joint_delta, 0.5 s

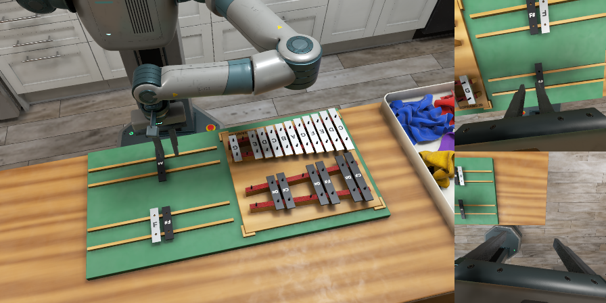R joints -16 135 28 110 132 -80 34, 480 -365 1140, 0 0 -100, 0 -100 0, 128. L joints 91 32 -90 121 90 -90 97, 491 106 886, 0 1 -100, 14 -99 -1, 28. Torso joints 628. Base. Camera 1095 259 1727, -57 1 -82, 6 100 -3

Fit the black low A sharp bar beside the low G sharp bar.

R500500497503499504500500 L478455481478467520523500 T502 B500500500
